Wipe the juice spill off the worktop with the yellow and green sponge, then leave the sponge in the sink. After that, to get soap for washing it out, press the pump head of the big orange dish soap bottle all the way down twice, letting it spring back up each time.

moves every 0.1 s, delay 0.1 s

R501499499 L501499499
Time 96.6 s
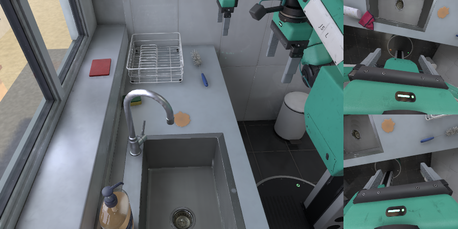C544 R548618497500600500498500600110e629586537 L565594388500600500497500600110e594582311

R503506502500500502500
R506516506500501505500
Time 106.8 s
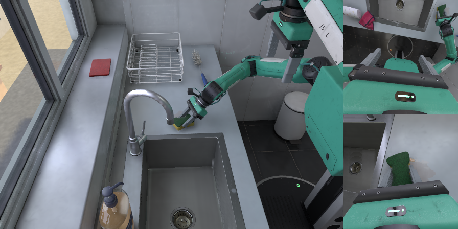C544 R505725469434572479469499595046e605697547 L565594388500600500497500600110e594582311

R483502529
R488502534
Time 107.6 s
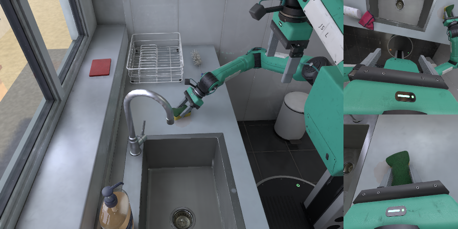C544 R507724484433571478469499595046e615689556 L565594389500600500498500600110e594582311

R513491460500498499500
R507485451500497499500
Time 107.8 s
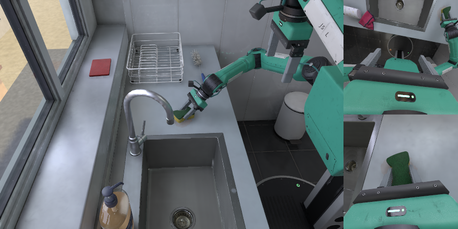C544 R509723477434572477467500595046e612692554 L565594389500600500498500600110e594582311

R505481446500497500500
R505481446501497500500
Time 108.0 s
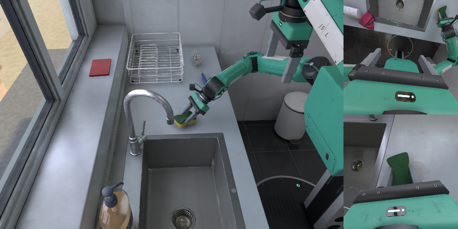C544 R510719465435572476465500594046e605695548 L565594388500600500497500600110e594582311

R506482447500496500500
R507482449500496500500
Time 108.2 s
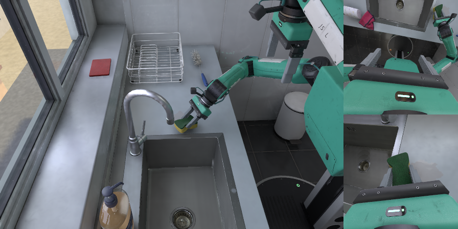C544 R511716454435572474463500593046e598698542 L565594388500600500497500600110e594582311

R506486458500497500500
R504490469e480508476
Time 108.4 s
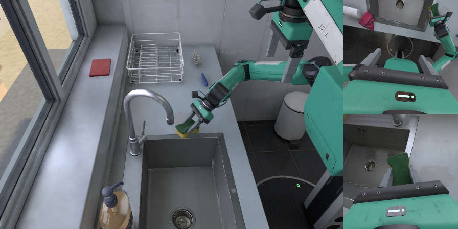C544 R512713445436572473461500592046e591699537 L565594388500600500497500600110e594582311

R502495484500499500500e490506486
R501497495
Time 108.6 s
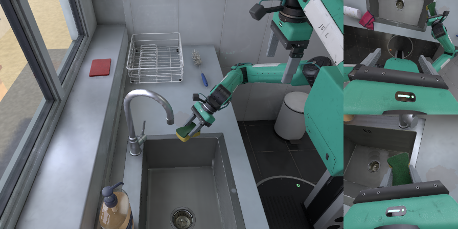C544 R512712440436572473460500592046e589701533 L565594388500600500497500600110e594582311

R501499500
hold
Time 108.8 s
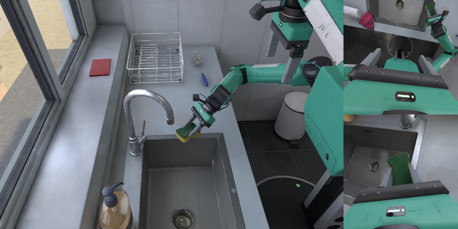C544 R512712440436572472460500592046e589701533 L565594388500600500497500600110e594582311

hold
hold
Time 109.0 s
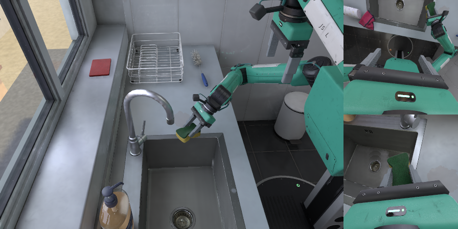C544 R512712440436572472460500592046e589701533 L565594388500600500497500600110e594582311

hold
R501500500
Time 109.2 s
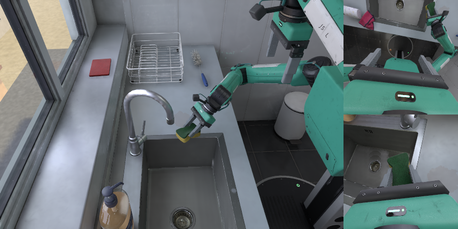C544 R512712440436572472460500592046e589701533 L565594388500600500497500600110e594582311

hold
hold
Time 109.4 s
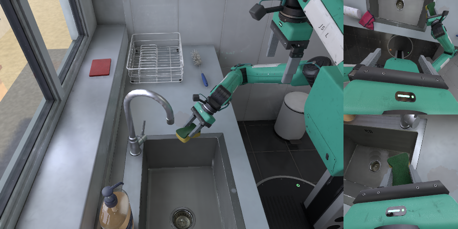C544 R512712441436572472460500592046e589701533 L565594388500600500497500600110e594582311

hold
Re498493502
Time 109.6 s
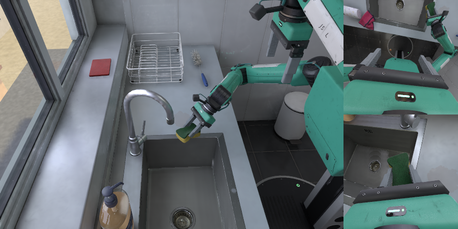C544 R512712441436572472460500592046e589701533 L565594388500600500497500600110e594582311

Re495480508
Re493471511
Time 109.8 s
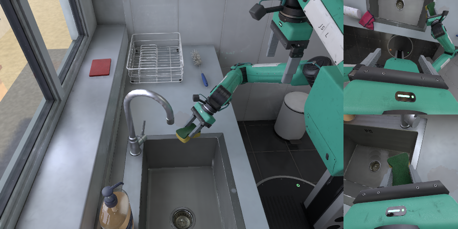C544 R512712441436572473460500592046e588697535 L565594388500600500497500600110e594582311

Re492468511
Re493468509
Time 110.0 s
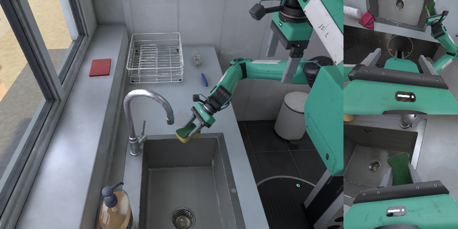C544 R512712440436572473460499592046e587690538 L565594388500600500497500600110e594582311

Re493468507
Re493469505
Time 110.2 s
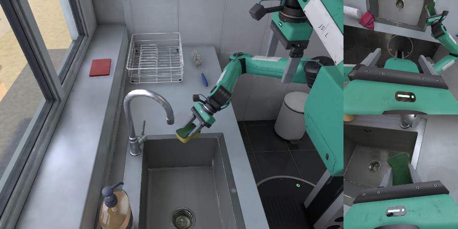C544 R512712441436572473460499592046e586683539 L565594388500600500497500600110e594581311

Re494469505
Re494469503
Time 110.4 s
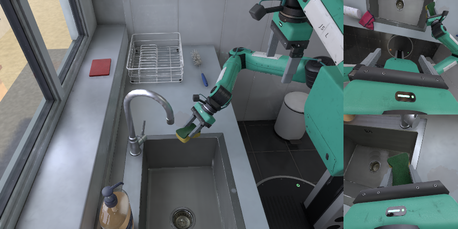C544 R512712441436572473460500592046e584677541 L565594388500600500497500600110e594582311

Re494471501
Re494470500
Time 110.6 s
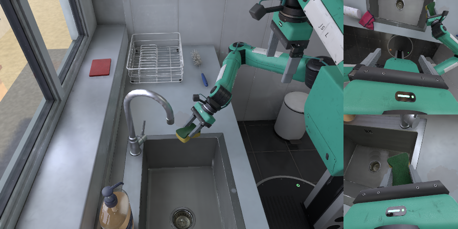C544 R512712441436572473460500592046e583670541 L565594388500600500497500600110e594582311

hold
hold
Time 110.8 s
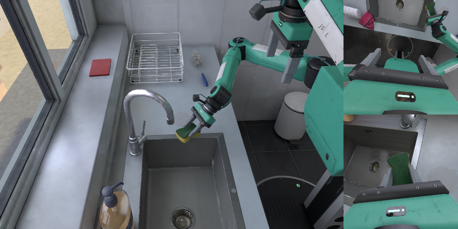C544 R512712440436572472460500592046e583666541 L565594388500600500497500600110e594582311

hold
hold
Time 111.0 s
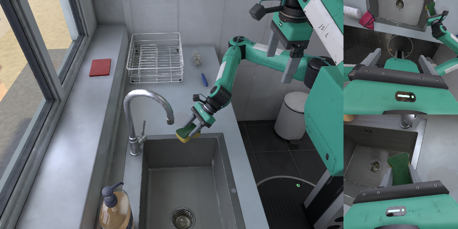C544 R512712441436572472460500592046e583666541 L565594388500600500497500600110e594582311

R501500487501498499500
R501500473502495497500e481497481
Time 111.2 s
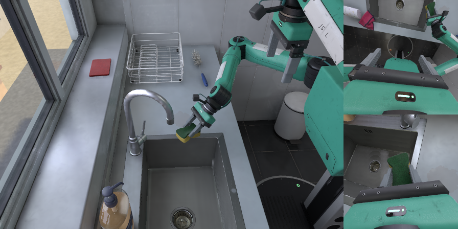C544 R512712437438573472458500591046e581666540 L565594389500600500497500600110e594582311

R501501460503492496500e473494471
R501501453503490495500
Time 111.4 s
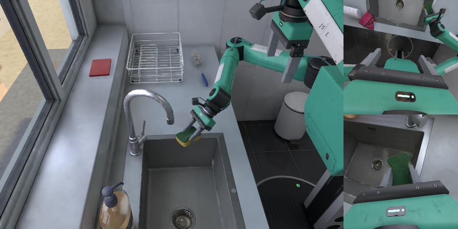C544 R512713428442576469452499588046e576664534 L565594388500600500497500600110e594582311

R501502448504489494500
R501505448504489494500
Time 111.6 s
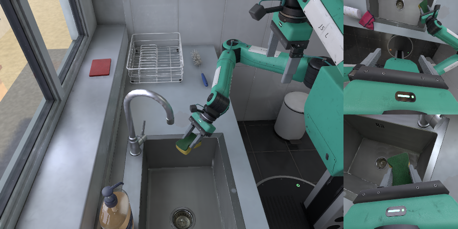C544 R511713420447578468447499585046e569664526 L565594388500600500497500600110e594582311

R500514450504489494500
R498524454504488493500
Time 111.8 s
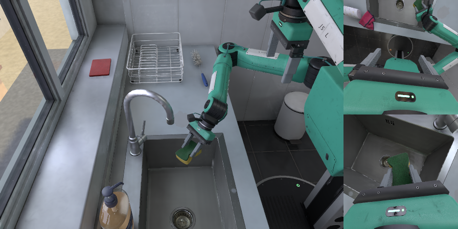C544 R511717407455583466438499579046e563664517 L565594388500600500497500600110e594582311

R496535463504491494500
R495543473505494495500
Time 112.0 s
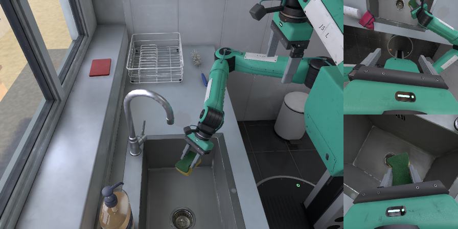C544 R510723401460585465434500576046e559666508 L565594388500600500497500600110e594582311

R495549485505496495500
R494551493504497496500
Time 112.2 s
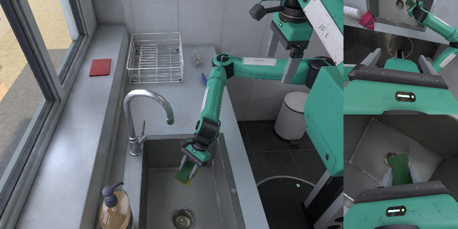C544 R508737397466588468432500573046e557671502 L565594388500600500497500600110e594582311

R493552497504497496500
R493550498504497497500
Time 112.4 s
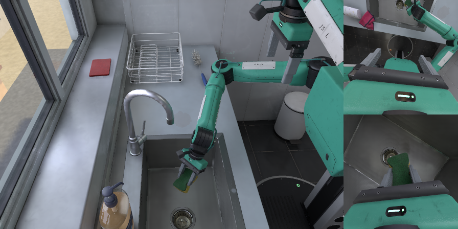C544 R506748396469590470430500571046e557676498 L565594388500600500497500600110e594582311

R494548499504497497500
R496546500503498497500
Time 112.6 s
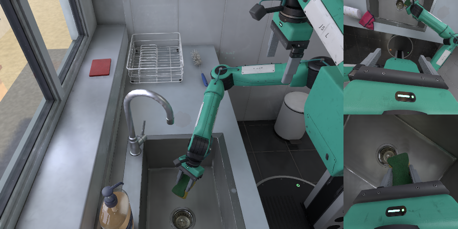C544 R505758396472592472428500570046e557680494 L565594388500600500497500600110e594582311

R497537501502499498500
R498528502501499499500
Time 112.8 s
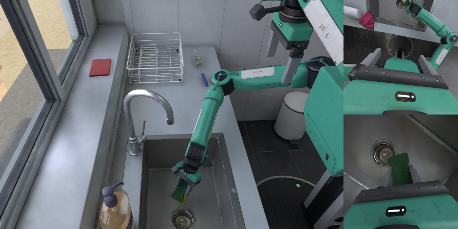C544 R504765396474593473428500569046e557685491 L565594388500600500497500600110e594582311

R499521501
R500518500500500500540
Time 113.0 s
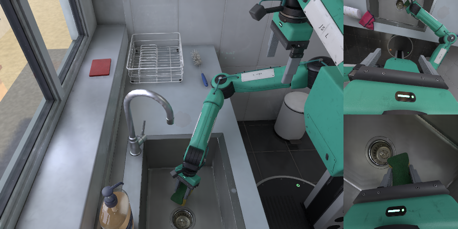C544 R504771396474593473427500569046e558687489 L565594388500600500497500600110e594582311

R501511500500500500540
R501503500500500500537
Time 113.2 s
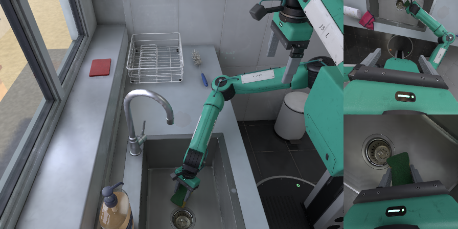C544 R504773396475593473427500569083e558689488 L565594388500600500497500600110e594582311

hold
hold
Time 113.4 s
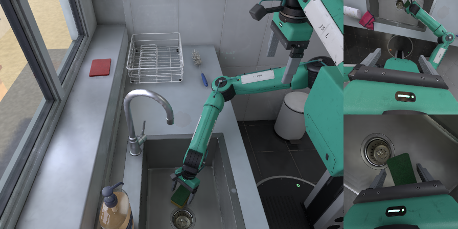C544 R504773396475593473427500569088e558689488 L565594388500600500497500600110e594582311

hold
R502486500 L490505495500500502494e503499497
